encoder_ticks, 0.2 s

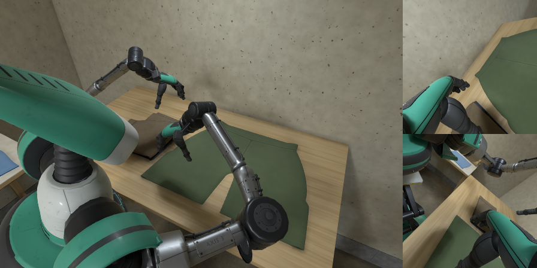R joints 96 21 -70 103 109 -77 -32, 371 92 179, 0 -1 -100, -42 91 -1, 96, tips 15 -12 123, 21 106 124, 4 106 125, -13 107 122, -28 104 102. L joints 70 68 -26 122 71 -98 39, 485 290 246, 0 0 -100, -100 0 0, 96, tips 15 12 123, 21 -106 124, 4 -106 125, -12 -107 122, -28 -104 102. Torso joints 180. Base. Camera 79 -460 762, 46 62 -63, 80 -60 -1
3144,2285,1246,3221,3285,1168,1681,96,15,-12,123,21,106,124,4,106,125,-13,107,122,-28,104,102,2843,2827,1756,3431,2858,935,2490,96,15,12,123,21,-106,124,4,-106,125,-12,-107,122,-28,-104,102,180,0,0,2048

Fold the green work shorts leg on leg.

3143,2275,1242,3221,3278,1175,1688,91,15,-4,124,21,98,125,4,98,125,-13,98,122,-28,98,105,2851,2811,1745,3413,2848,942,2456,91,15,4,124,21,-98,125,4,-98,125,-13,-98,122,-28,-98,105,180,0,0,2048
